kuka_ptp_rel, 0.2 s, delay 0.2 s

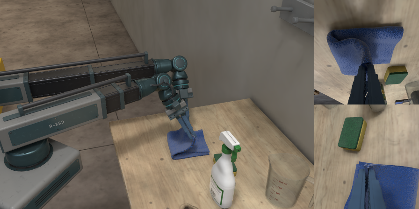R joints 28 50 46 -33 -74 -63, 485 -546 85, -1 -58 -81, -63 64 -45, 4. L joints -44 205 217 35 -92 -96, 545 -493 85, -43 -39 -81, 65 -76 3, 3. Torso joints 691. Camera -426 -913 880, 72 41 -56, 49 -87 -1

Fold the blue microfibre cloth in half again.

R: PTP_REL {A1 2.83, A2 11.3, A3 11.4, A4 7.04, A5 -2.39, A6 -4.04}
R: GRIP(0.0)
L: PTP_REL {A1 -1.48, A2 3.8, A3 3.9, A4 -5.51, A5 0.98, A6 1.10}
L: GRIP(1.1)
